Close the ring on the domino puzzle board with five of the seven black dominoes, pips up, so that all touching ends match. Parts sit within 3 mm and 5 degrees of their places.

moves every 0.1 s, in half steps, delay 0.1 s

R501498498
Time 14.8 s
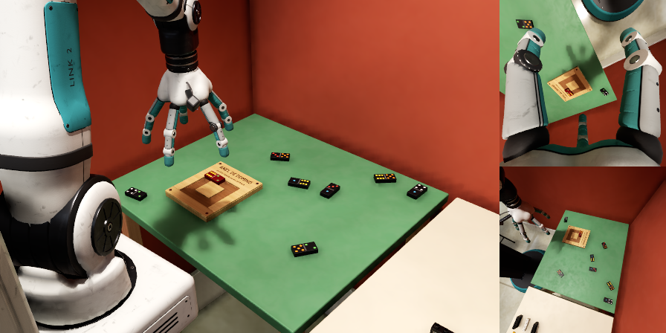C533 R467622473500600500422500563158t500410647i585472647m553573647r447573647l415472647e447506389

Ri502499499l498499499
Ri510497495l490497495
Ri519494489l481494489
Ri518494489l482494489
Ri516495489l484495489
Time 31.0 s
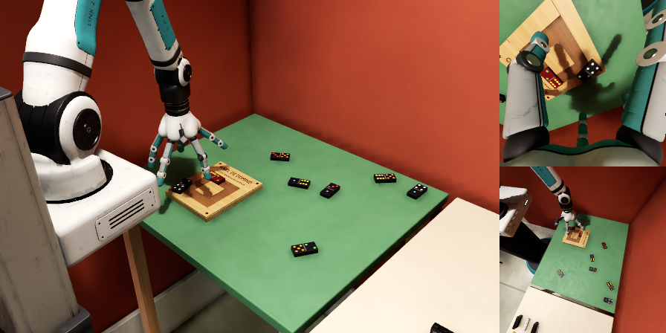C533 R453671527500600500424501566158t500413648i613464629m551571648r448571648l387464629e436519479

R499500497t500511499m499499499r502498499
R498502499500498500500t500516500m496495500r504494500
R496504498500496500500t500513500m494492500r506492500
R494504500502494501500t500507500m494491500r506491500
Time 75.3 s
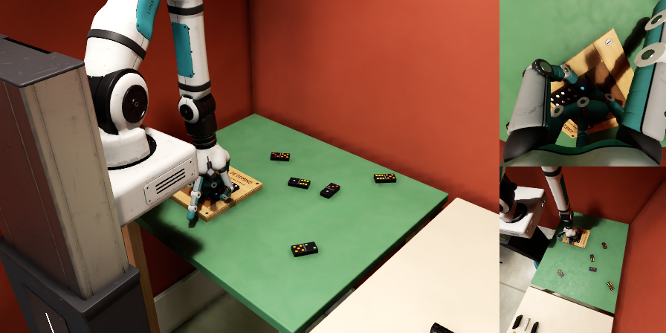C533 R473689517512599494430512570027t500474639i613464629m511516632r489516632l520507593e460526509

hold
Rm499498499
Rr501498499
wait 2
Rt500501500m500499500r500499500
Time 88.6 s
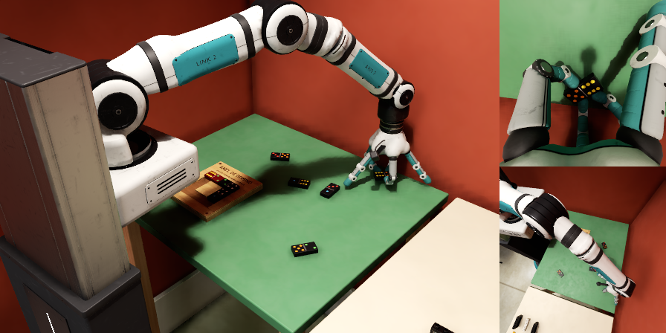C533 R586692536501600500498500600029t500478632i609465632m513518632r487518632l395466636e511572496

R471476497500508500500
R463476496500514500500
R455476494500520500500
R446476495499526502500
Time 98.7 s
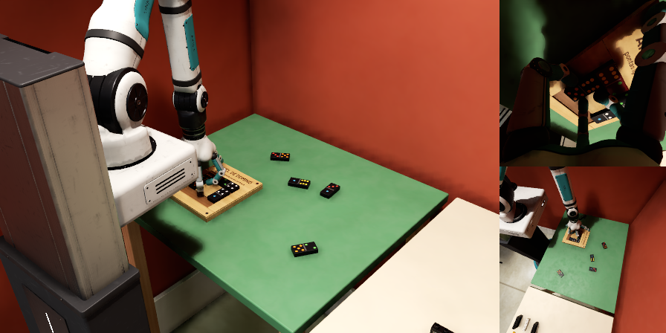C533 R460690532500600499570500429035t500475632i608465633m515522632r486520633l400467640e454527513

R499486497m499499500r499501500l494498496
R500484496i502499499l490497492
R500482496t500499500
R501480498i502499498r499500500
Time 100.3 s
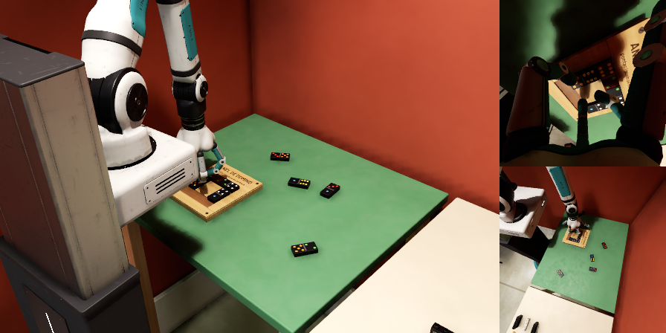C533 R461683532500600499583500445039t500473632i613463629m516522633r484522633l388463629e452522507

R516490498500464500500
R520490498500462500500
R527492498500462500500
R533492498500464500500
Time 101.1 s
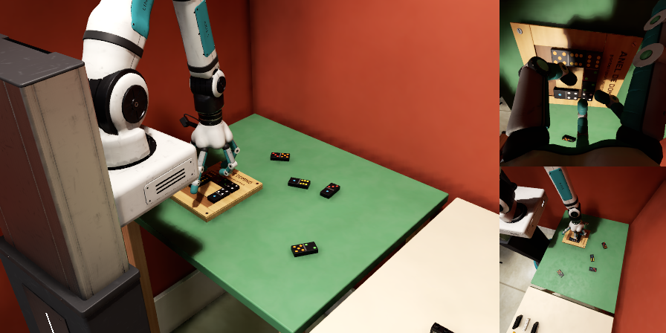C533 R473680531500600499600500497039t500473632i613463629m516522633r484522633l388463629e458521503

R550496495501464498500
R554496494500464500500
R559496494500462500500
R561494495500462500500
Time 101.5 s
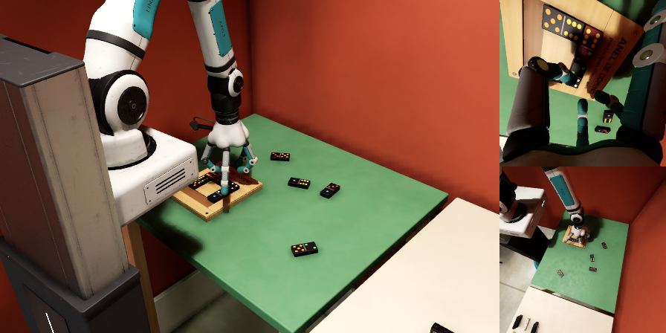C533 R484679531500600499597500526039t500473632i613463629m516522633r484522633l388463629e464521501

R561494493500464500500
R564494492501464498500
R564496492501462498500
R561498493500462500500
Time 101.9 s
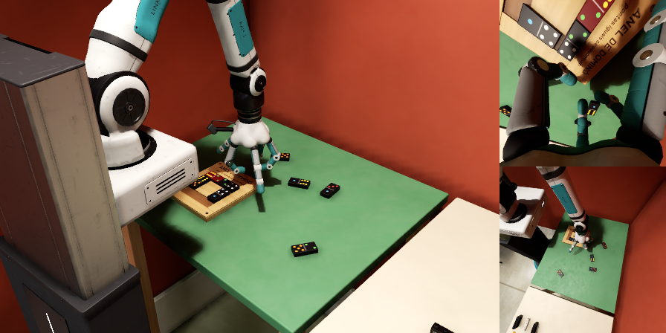C533 R498679530500600500585500552039t500473632i613463629m516522633r484522633l388463629e470523498

R561500495500464500500
R561500495500464500500
R561498493501462498500
R562498491499462497500
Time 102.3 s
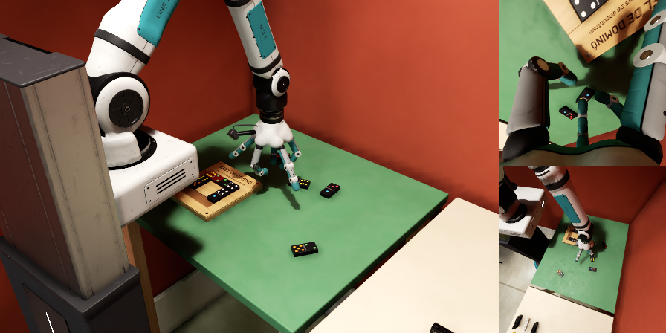C533 R511679529500600500567500574039t500473632i613463629m516522633r484522633l388463629e477525496

R563498494499464497500
R559498494500464500500
R555498492500462500500
R552500493500462500500
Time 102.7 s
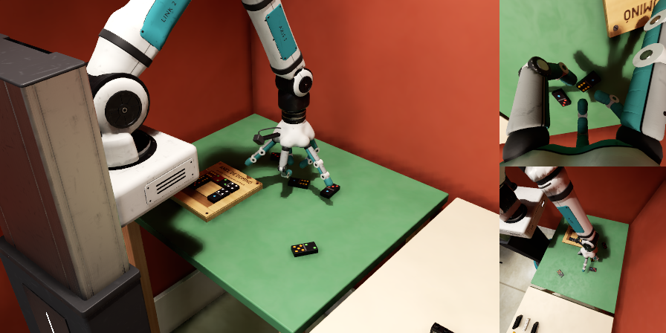C533 R525679527500600500544500590039t500473632i613463629m516522633r484522633l388463629e483528494

R552504495501464498500
R550504495501464498500
R545504495500464500500
R543504496500464500500
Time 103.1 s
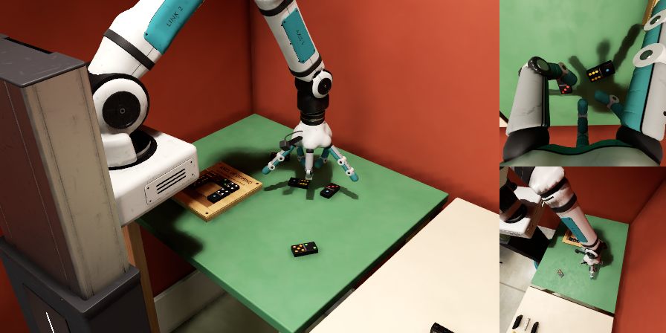C533 R536680527500600500516500599039t500473632i613463629m516522633r484522633l388463629e488532493

R538504496501462498500
R532502496501462498500
R528502496500464500500
R522502498500464500500
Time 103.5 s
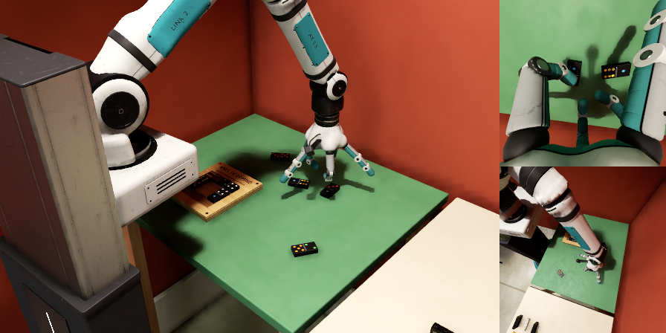C533 R544681526500600500488500599039t500473632i613463629m516522633r484522633l388463629e492536493

R518502499501464498500
R512502496500464500500
R508502497500466500500
R505502498500472500500
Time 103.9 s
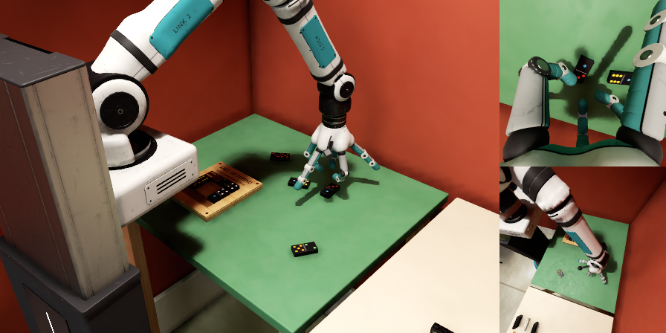C533 R548681526500600500461500592039t500473632i613463629m516522633r484522633l388463629e495538492

R503502499501476498500
R501500498501482498500
R499500497500490500500
R499500497500496500500
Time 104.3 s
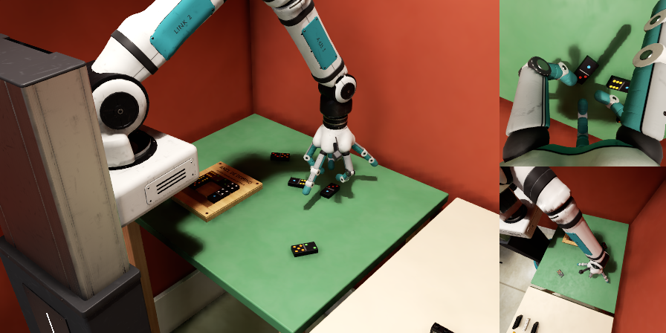C533 R549682526500600500447500584039t500473632i613463629m516522633r484522633l388463629e495539492

hold
R498498499
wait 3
R500498500
R502498501 B498500500
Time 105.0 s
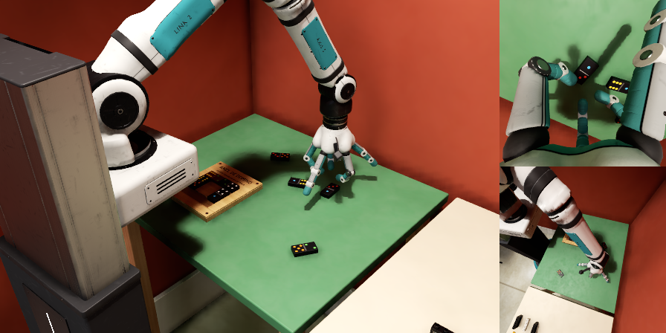C533 R548682526500600500446500584039t500473632i613463629m516522633r484522633l388463629e495539492

R505498504 B496500500
R506498507 B494500500
R509498510 B492500500
R510498513 B490500500
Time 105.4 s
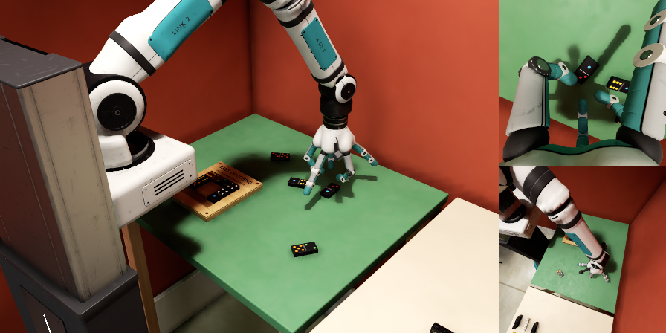C533 R549682526500600500446500584039t500473632i613463629m516522633r484522633l388463629e495539492

R513498516 B488500500
R516498519 B487500500
R516498519 B486500499
R516500519 B486500499
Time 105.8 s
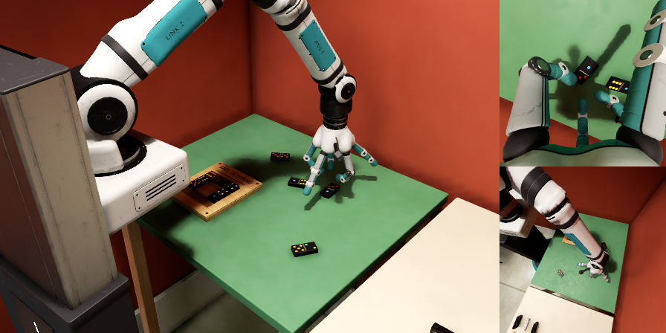C533 R549682526500600500446500584039t500473632i613463629m516522633r484522633l388463629e493542489

R517498522 B485500500
R519498523 B484500500
R517498522 B484500500
R518498520 B484500500
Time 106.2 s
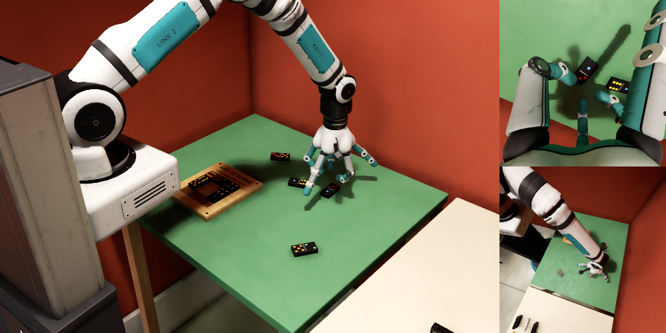C533 R548682525500600500446500584039t500473632i613463629m516522633r484522633l388463629e490545486

R519498521 B485500500
R516500519 B486500499
R516498519 B487500499
R513498516 B488500500
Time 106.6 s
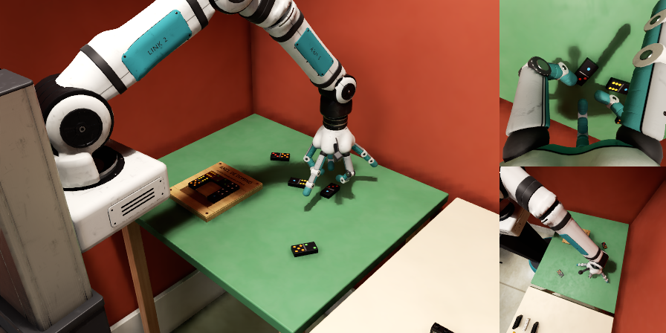C533 R548682525500600500446500584039t500473632i613463629m516522633r484522633l388463629e487549483

R512498513 B489500500
R510498513 B491500500
R507498509 B493500500
R504498506 B495500500
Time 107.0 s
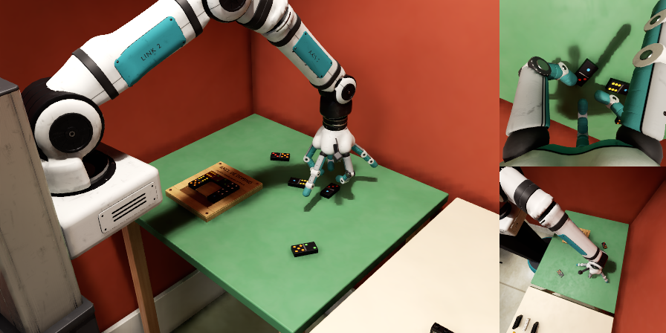C533 R548682525500600500446500584039t500473632i613463629m516522633r484522633l388463629e485552481

R503498503 B497500500
hold
hold
hold
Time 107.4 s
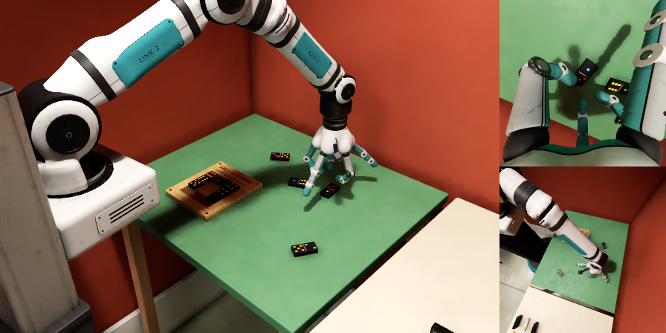C533 R548682525500600500446500584039t500473632i613463629m516522633r484522633l388463629e484553480

R498500499500494500500
R498502499500486500500
R499506502500482500500
R499508502500482500500
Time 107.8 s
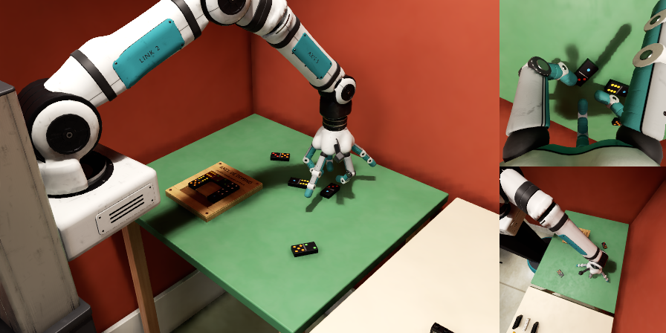C533 R548683525500600500440500580039t500473632i613463629m516522633r484522633l388463629e484553480

R498510504500482500500
R498510504500482500500
R501510503500482500500
R504510502501482498500
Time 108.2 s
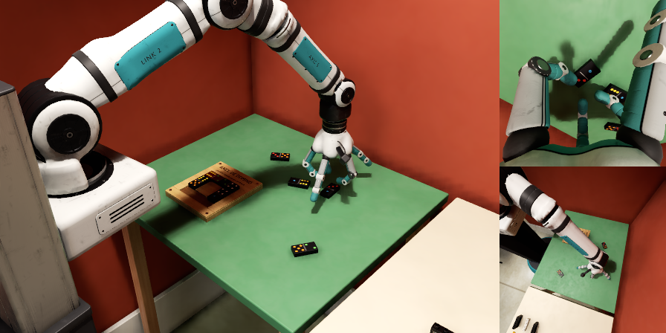C533 R548686526500600500430500571039t500473632i613463629m516522633r484522633l388463629e485556481

R503510499501484498500
R499508497
R499508497
R498508499
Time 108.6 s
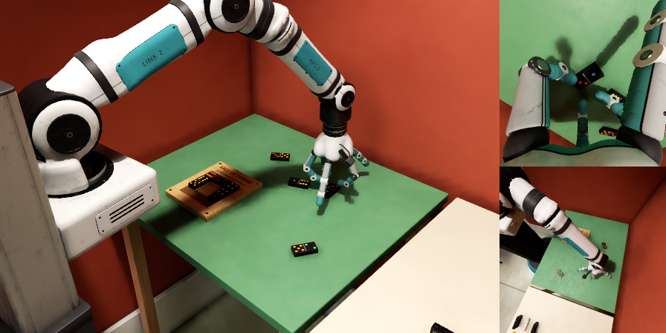C533 R549688526501600500424500565039t500473632i613463629m516522633r484522633l388463629e486557482

R498510499
R498510499
R501510498
R500508500
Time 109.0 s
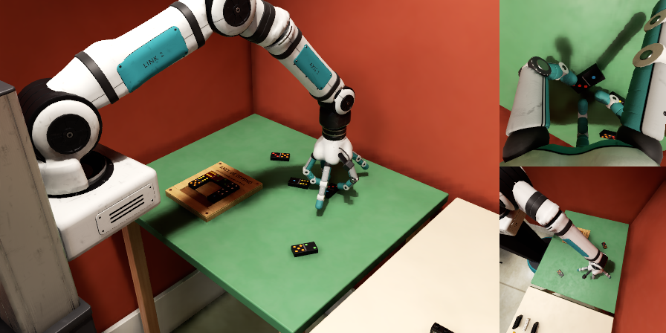C533 R549690526501600500424500565039t500473632i613463629m516522633r484522633l388463629e486559482

R498508499
R498508499
R501508498
R501506498
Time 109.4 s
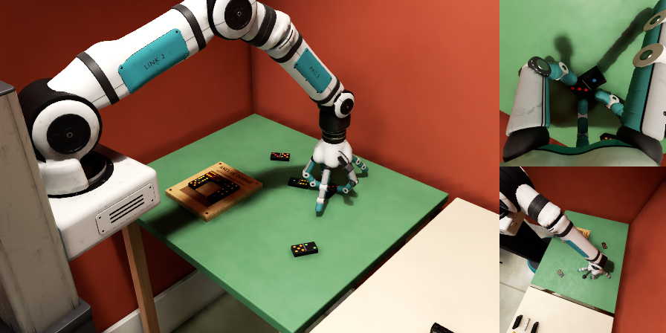C533 R549693526501600500424500565039t500473632i613463629m516522633r484522633l388463629e487561483

R499504497
R499504497
R499504497
R499504497
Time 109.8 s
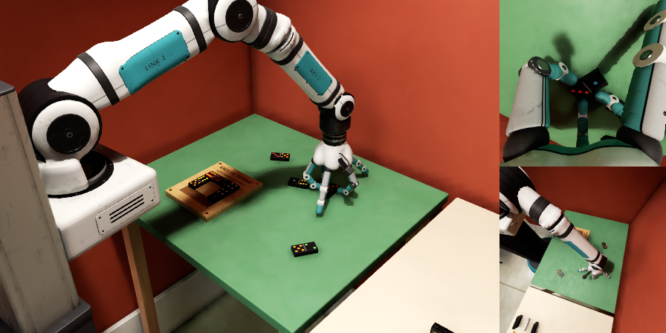C533 R549694526501600500424500565039t500473632i613463629m516522633r484522633l388463629e487562483

R498502499
R500502500
R501502498
R498498499
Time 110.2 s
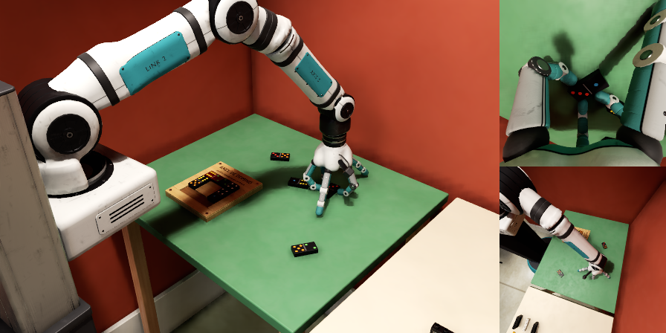C533 R549695526501600500424500565039t500473632i613463629m516522632r484522632l388463629e487563483

R498498499
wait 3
Rm500501500
hold
R498498495t500504500m498497500r502497500
R497498492t500505500m497496500r503496500
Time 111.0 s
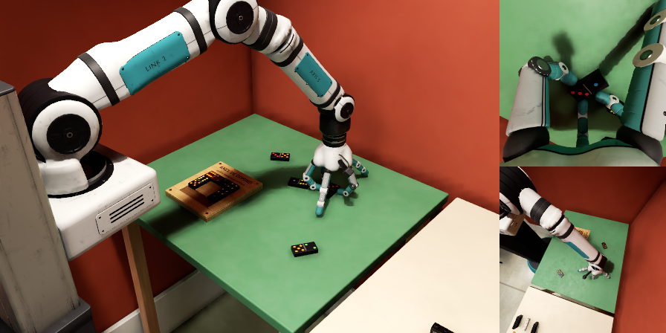C533 R549695526501600500424500565039t500473632i613463629m516522632r484522632l388463629e487563483

R497498492
Rt500504500m497496500r503496500
Rt500499500m500499500r500500499
Rt500501499i499500501m499499499r501498499l502501502
Rt500503497i495502504m498498497r502497497l506502505
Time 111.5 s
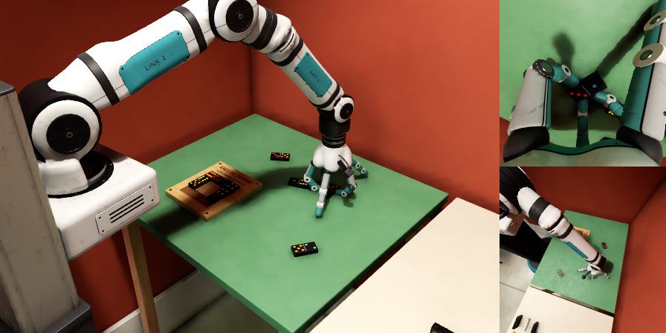C533 R548695525501600500424500565030t500477633i613463629m514519633r487519633l388463629e487562483

Ri492503507m499498498r502497498
Rt500504498m499497499l506502505
Ri494502505l506502505
Ri494502505l506502505
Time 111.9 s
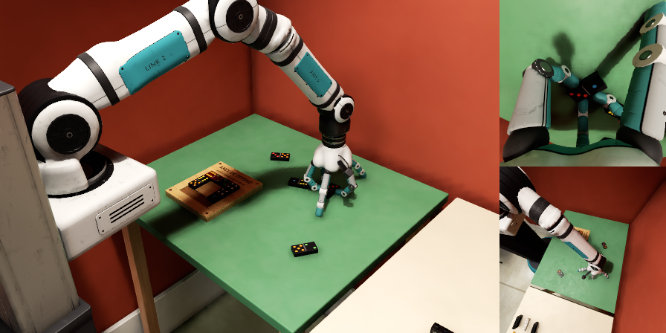C533 R548695525501600500424500565029t500478632i608465634m513518632r487518632l393465634e487562483

Ri494502505r501497499l506502504
Ri494502505m499497498l506502504
Ri493502505l506502504
Ri498500501r501496498l501501501
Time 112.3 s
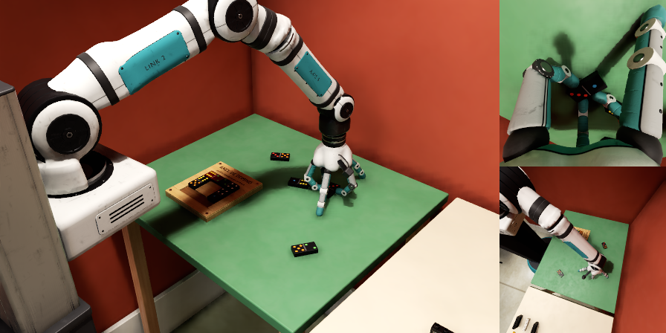C533 R549695525501600500424501565029t500478632i606466636m513518632r487518632l397466637e487562483

Ri504499497l496499497
hold
Ri504499497l496499497
Ri503499497l496499497
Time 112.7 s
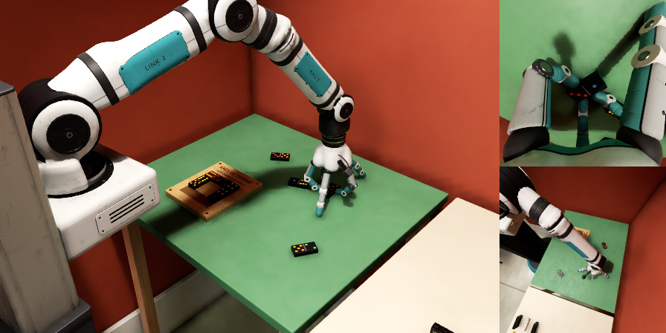C533 R548695525501600500424501565029t500478632i609465633m513518632r487518632l394465634e487562483

Ri503499497l496498497
Ri501500499
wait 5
R498498499
hold
hold
R498496499
R498492499
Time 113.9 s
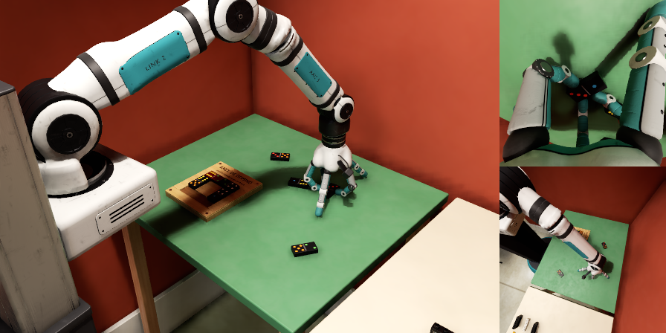C533 R548695525501600500424500565029t500477632i609465633m513518632r487518632l389463631e487562483

R499488497
R497482497
R493474497
R484468498
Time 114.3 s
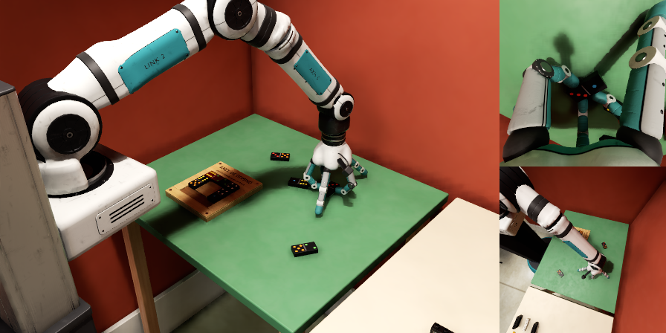C533 R548693525501600500424500565029t500477632i609465633m513518632r487518632l389463631e487560482

R476466496499498502500
R466466494499494502500
R455468493500490500500
R445470492500484500500
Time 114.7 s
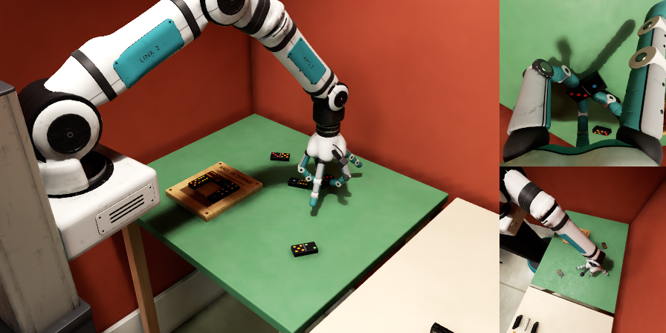C533 R543686525500600500423500563029t500477632i609465633m513518632r487518632l389463631e483553481

R438474492500476500500
R431480489500470500500
R424484484499466502500
R421486483499464502500
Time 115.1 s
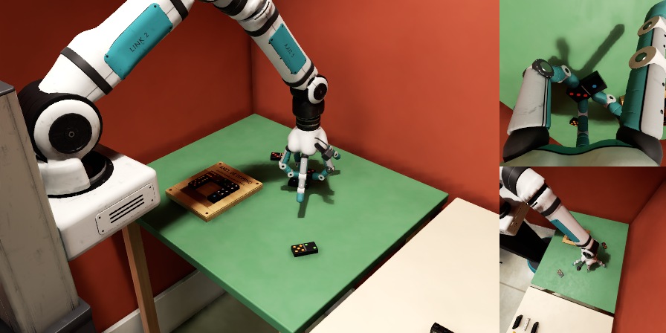C533 R530681523501600500413501549029t500477632i609465633m513518632r487518632l389463631e476542480

R419488482502464501500
R414490484502466501500
R410492487499466502500
R411494490499466502500
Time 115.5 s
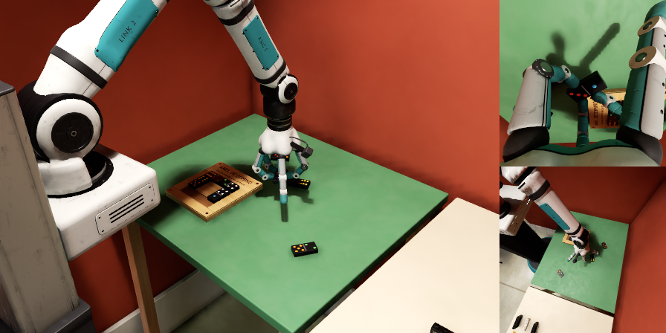C533 R512679519500600501403500524029t500477632i609465633m513518632r487518632l389463631e468533479

R413498486500466500500
R414502484500464500500
R416506483499464502500
R418510484499466502500
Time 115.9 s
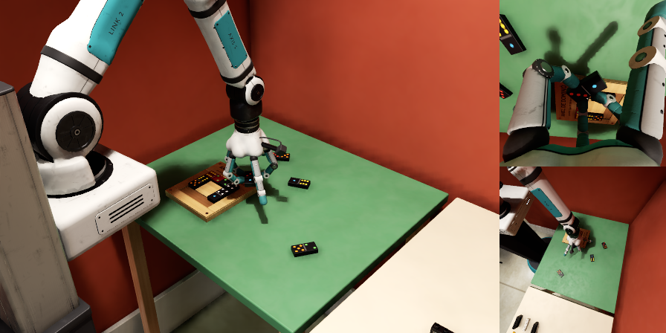C533 R492678517500600501400500497028t500477632i609465633m513518632r487518632l389463631e459527480

R421510487500466500500
R427510489500466500500
R432508492501466503500
R444510490501464503500
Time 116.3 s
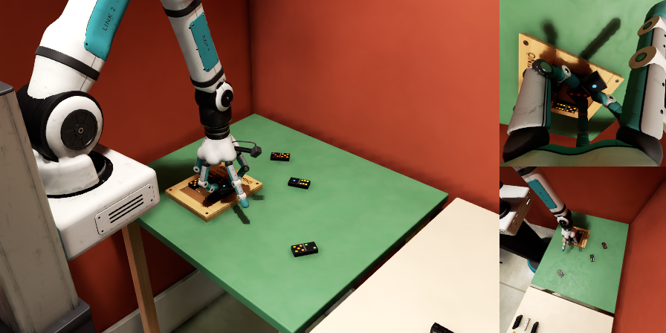C533 R475681514500600500404500471028t500477632i609465633m513518632r487518632l389463631e452524482

R455514488500464500500
R467514491500466500500
R473512493501468503500
R482510497501470503500
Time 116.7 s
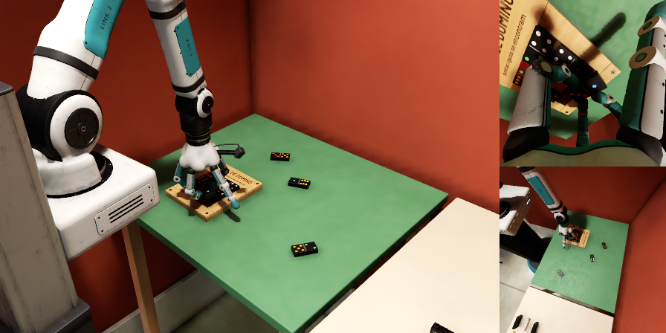C533 R465684513500600500415500447028t500477632i609465633m513518632r487518632l389463631e448525485

R490508498500472500500
R494506498500480500500
R497502497500488500500
R501500498500494500500
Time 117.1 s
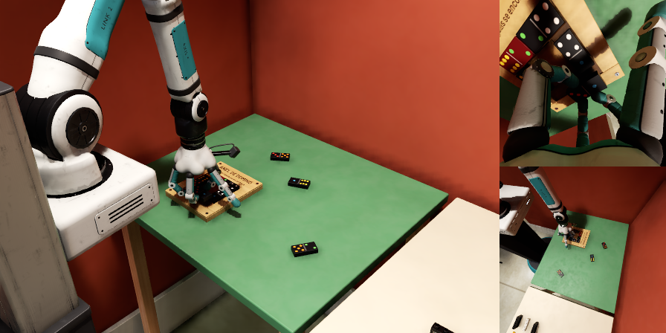C533 R462686512499600500428499431028t500477632i609465633m513518632r487518632l389463631e448526487

hold
R501498498
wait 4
R502498496
hold
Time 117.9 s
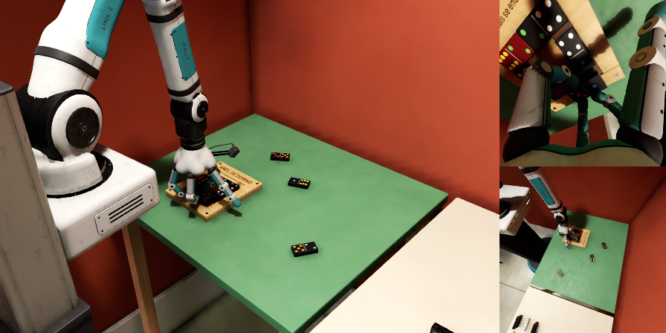C533 R462686512499600500430499429028t500477632i609465633m513518632r487518632l389463631e448526487

hold
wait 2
R502500496
R502504496
R502508496
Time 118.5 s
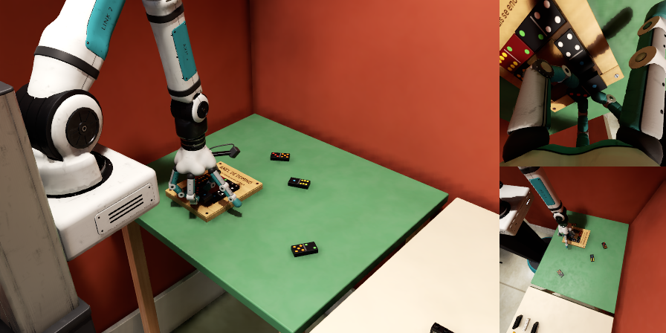C533 R462687512499600500430499429028t500477632i609465633m513518632r487518632l389463631e448526487

R502508496
R502508496
R502508496
R502506496
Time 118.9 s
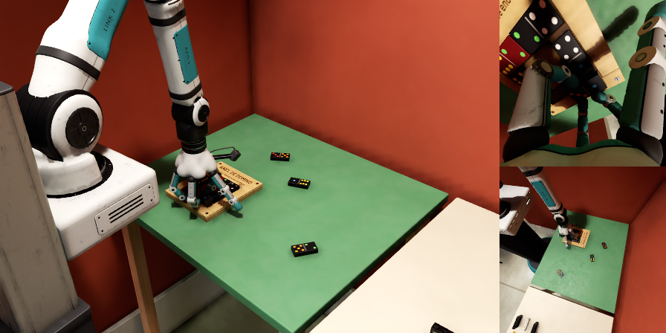C533 R462689512499600500430499429028t500477632i609465633m513518632r487518632l389463631e449528488

R503504499
R502500501
R502498501
R504500502
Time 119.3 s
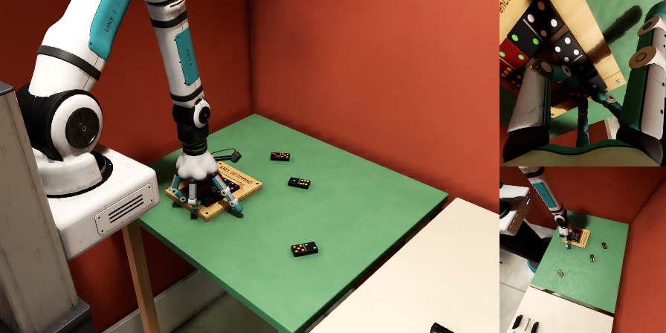C533 R463690512499600500430499429028t500477632i609465633m513518632r487518632l389463631e450529489

R504500500
R504498500
R503498499
hold
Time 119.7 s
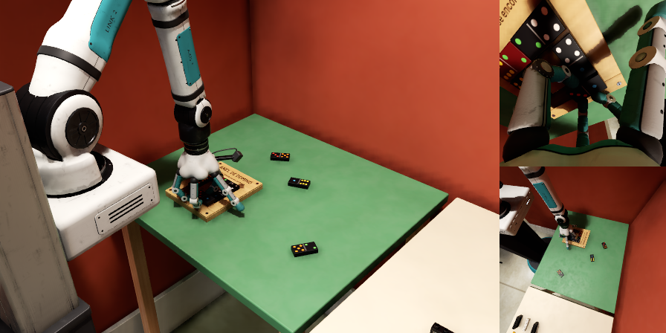C533 R464690513499600500430499429028t500477632i609465633m513518632r487518632l389463631e450529489

hold
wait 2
R500498500
hold
R497500501
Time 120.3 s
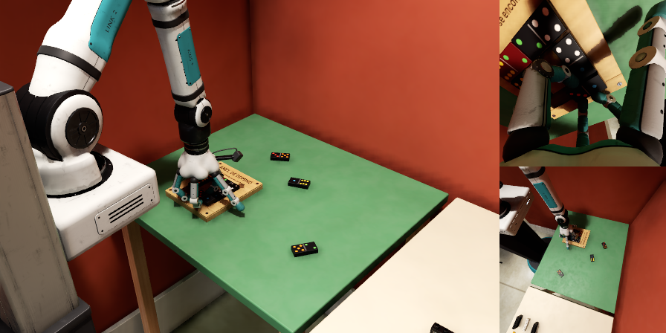C533 R464690513499600500430499429028t500477632i609465633m513518632r487518632l389463631e450529489

hold
R501502498
hold
R501500498
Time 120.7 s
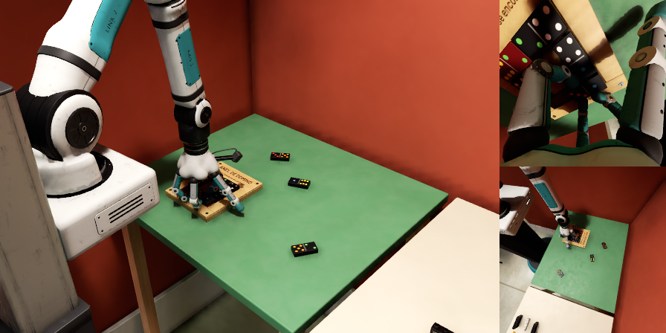C533 R463690513499600500430499429028t500477632i609465633m513518632r487518632l389463631e450529490

R499500497
R499500497
hold
R501500498
hold
R501498498
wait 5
Ri501499499l499500499
Rt500501499i501500499m500499499r500499499
R500500500t500499500i501500500m500501500r500501500l501500500
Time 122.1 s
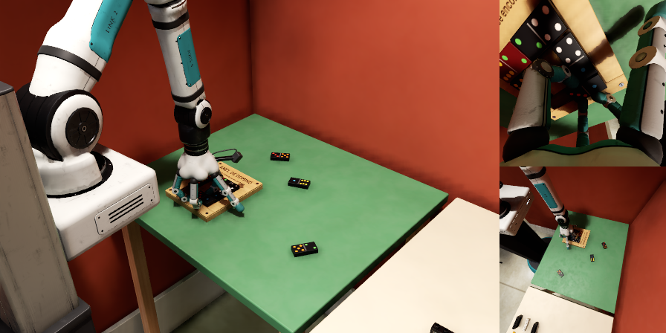C533 R463691513499600500430499429028t500478632i609465633m513518632r487518632l389463631e450530490

Rl499500500
Rt500499500m501501500r499501500
Rt500499500i500499500m501501500l498499498
Rt500498500i498501502m502502500r498502500
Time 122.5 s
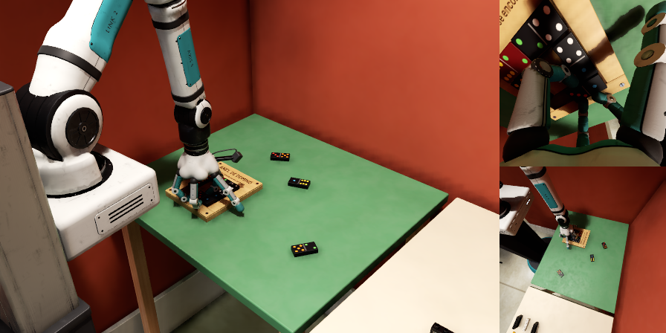C533 R463691513499600500430499429031t500476632i609465633m513519632r487519632l390464632e450530490

Rt500498500i498501502
Rt500498500i500501500
Rt500498501i501499499
Ri501499499
Rr499500501
hold
R502496496
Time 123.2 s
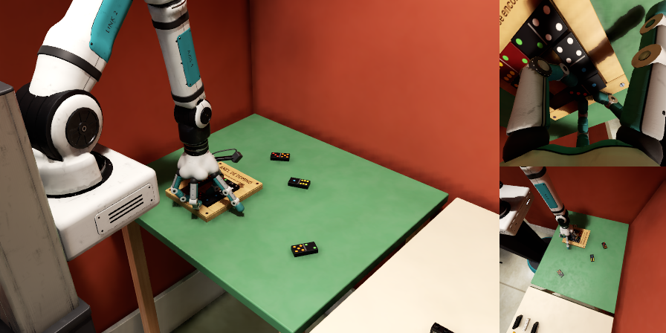C533 R463691513499600500430499429035t500474632i609465633m515521632r486520632l389463631e450530490

R502494496
R501492498i501500499l499500500
R498488499t500501500i503499498r500501500l499500499
R498482499i503499497l498500499
